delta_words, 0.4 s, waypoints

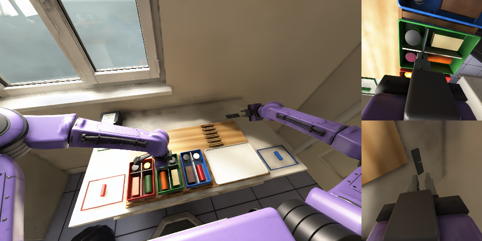R 406 535 563, -12 72 68, -11 -69 71, 20. L -82 568 232, 0 100 -1, 21 -1 -98, 2. Base. Camera 636, 0 73 68, 100 0 0

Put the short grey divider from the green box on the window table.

R left 79 up 4 near 78 tipnear 8 cw 17 tipleft 5 open 1 L left 1 up 17 close 2 B500500500
